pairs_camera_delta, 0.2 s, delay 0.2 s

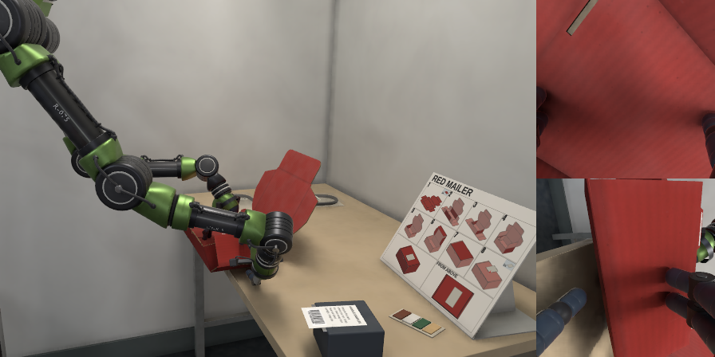R -53 211 1219, -36 8 93, -10 -99 5, 66, tips 0 -42 146, 12 41 147, -12 41 147. L -136 195 1455, -2 97 24, 87 14 -48, 126, tips 0 75 146, 12 -74 146, -12 -74 147. Base. Camera 553, 2 -97 -24

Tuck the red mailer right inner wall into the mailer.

R: position x=-4 y=-7 z=+3 rotation rx=+0.6 ry=-0.5 rz=+0.3 grip=-1 thumb thumb_x=+0 thumb_y=+1 thumb_z=+0 index index_x=+0 index_y=-1 index_z=-1 middle middle_x=+0 middle_y=+0 middle_z=+0 | L: position x=-2 y=+13 z=+1 rotation rx=-0.5 ry=+0.0 rz=-0.3 grip=-9 thumb thumb_x=+0 thumb_y=-1 thumb_z=+0 index index_x=+0 index_y=+7 index_z=+3 middle middle_x=+0 middle_y=+13 middle_z=+4 | base forward=+0 left=+0 turn_left=+0.0
